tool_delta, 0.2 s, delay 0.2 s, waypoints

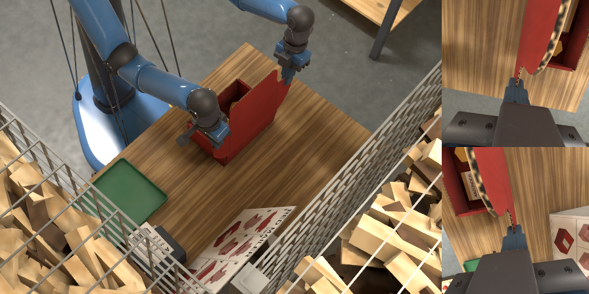R 49 1528 859, 19 98 6, 73 -10 -68, 2. L 254 1532 1080, -5 98 -20, -73 10 68, 2. Base. Camera 2503, 3 87 48, 100 -4 0

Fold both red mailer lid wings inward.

R501491501498500514498 L501509500502500486498 B500500500
